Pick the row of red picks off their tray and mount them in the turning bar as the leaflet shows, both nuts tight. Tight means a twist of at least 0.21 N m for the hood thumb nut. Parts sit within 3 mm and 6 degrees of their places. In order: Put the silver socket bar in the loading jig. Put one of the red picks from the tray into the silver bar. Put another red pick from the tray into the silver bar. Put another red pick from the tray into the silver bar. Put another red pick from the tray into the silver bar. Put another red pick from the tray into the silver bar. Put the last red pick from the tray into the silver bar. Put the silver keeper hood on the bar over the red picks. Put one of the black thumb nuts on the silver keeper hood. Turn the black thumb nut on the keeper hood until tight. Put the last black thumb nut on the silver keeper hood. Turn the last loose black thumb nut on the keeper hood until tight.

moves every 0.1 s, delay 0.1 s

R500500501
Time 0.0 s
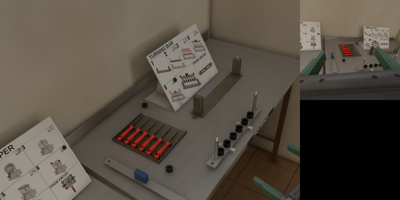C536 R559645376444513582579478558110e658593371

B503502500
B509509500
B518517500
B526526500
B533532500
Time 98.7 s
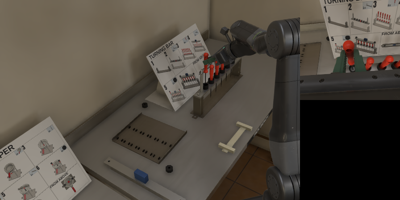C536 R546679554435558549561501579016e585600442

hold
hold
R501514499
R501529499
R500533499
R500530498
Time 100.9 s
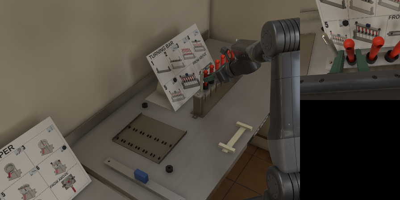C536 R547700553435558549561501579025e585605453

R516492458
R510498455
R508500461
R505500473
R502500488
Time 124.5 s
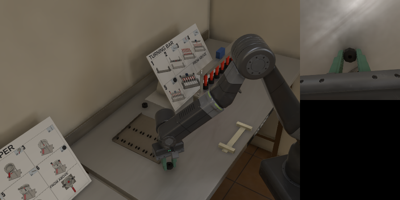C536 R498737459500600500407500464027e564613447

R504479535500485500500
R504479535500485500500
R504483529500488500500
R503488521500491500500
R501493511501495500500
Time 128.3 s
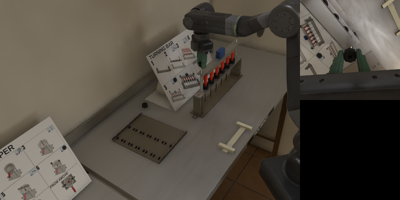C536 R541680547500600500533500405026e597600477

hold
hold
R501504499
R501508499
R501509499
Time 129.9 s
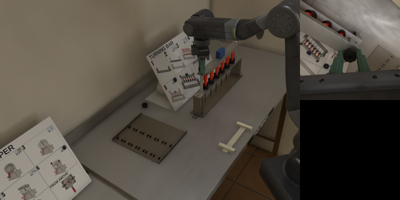C536 R540686547500600500491500400026e596601477

R501500499500551500500
R501500498500552500500
R501500498500552500500
R501500498500551500500
R501500498499551500500
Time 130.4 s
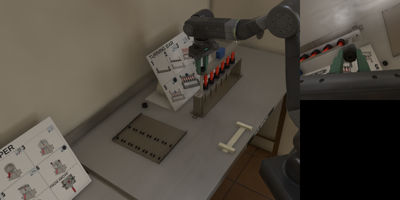C536 R540686547500600500412500452026e596601477

R500500498500551500500
R500500498500551500500
R500500498500552500500
R500500498500552500500
R500500498500551501500
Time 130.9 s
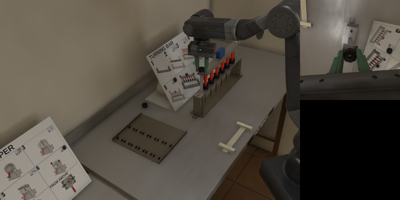C536 R541686547500600500412500547026e596601477

R500500499500551501500
R500500499500551500500
R500500499500551500500
R500500499500551501500
R500500499500551501500
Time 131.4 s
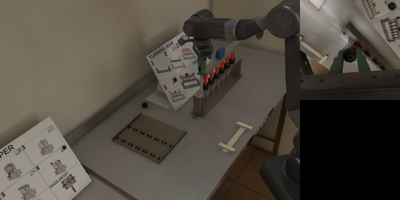C536 R541686547500600500490500599026e596601478

R500500499500548500500
R500500499500529500500
R500500499500510501500
hold
hold
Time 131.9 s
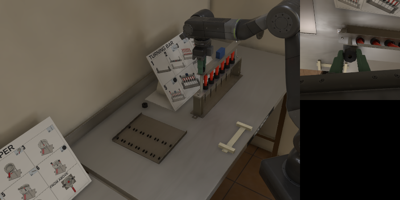C536 R541686547500600500544500590026e596601478

R500500499500499500515
R500500499500499500512
hold
hold
hold
hold
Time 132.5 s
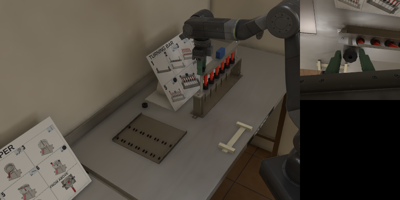C536 R540686547500600500544500590038e595601478

R501499500500499500500
R501499500500493500500
R502499500500483501500
R502499500500467501500
R502499500500453500500
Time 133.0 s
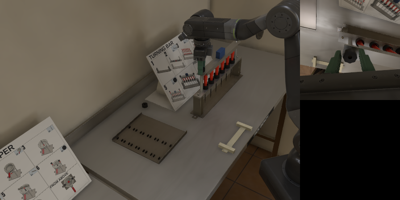C536 R540686547500600500525501597038e596601478

R501499499501448500500
R501499499500447500500
R501499499500446500500
R501500500500446500500
R501499499500446500500
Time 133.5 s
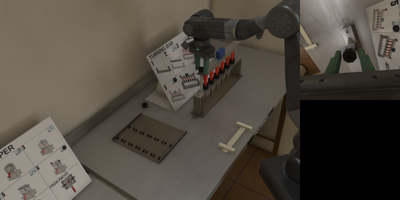C536 R540686547500600500432500573038e596601478

R501499499500447500500
R501499499500447500500
R502499499500446500500
R501499499500446500500
R501499500500447500500
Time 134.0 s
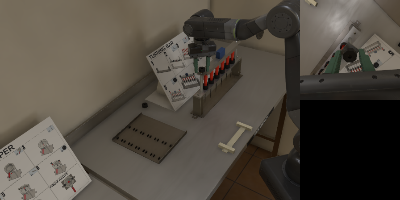C536 R540686547500600500402500479038e596601477

R501500500500447500500
R501500499500446500500
R501499499500446500500
R501499499500447500500
R501499499500447500500
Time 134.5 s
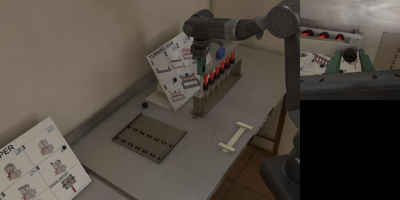C536 R540686547500600500468500405038e596601478

R501499499500446500500
R501499499500446500500
R502499500500447500500
R501499500500447500500
R501499500500446501500
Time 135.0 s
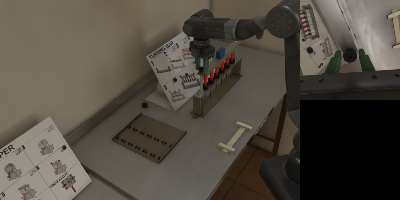C536 R541686547500600500564500423038e596601478

R501500499500446501500
R502500499500447500500
R501499499501447500500
R501499499501450500500
R501499499500469500500
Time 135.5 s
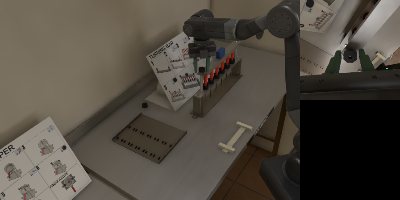C536 R540686547500600500599500515038e596601478

hold
hold
R501499499500500500482
hold
hold
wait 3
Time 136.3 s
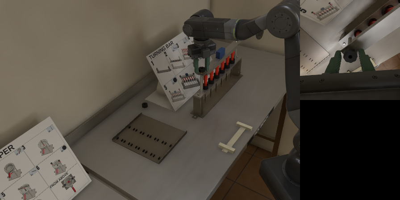C536 R540686547500600500595500532038e596601478

hold
hold
R501499500500501500500
R501500500500508500500
R501500500500517500500
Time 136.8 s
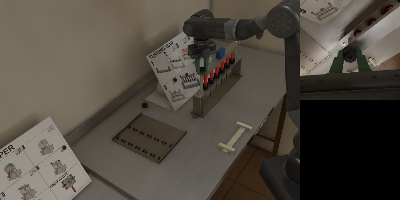C536 R541686547500600500595500530027e596601478

R501500499500533501490
R501500499500547500500
R501500500500552500500
R501500500500553500500
R501500500500553500500
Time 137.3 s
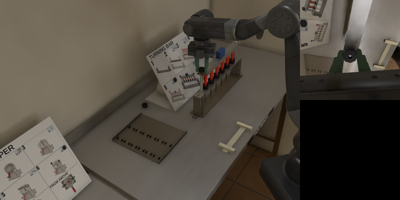C536 R541686547500600500590500456026e596601478

R501500500500554500500
R501500500500554500500
R501500500500553500500
R501500500500553500500
R501500500500554500500
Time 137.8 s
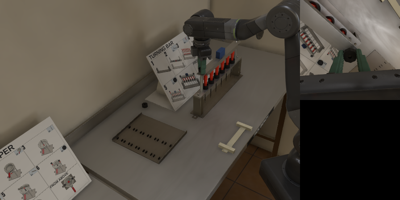C536 R540686547500600500508500400026e596601478

R501500500500554500500
R501500500500554500500
R501500500500553500500
R501500500500553500500
R501500500500554500500
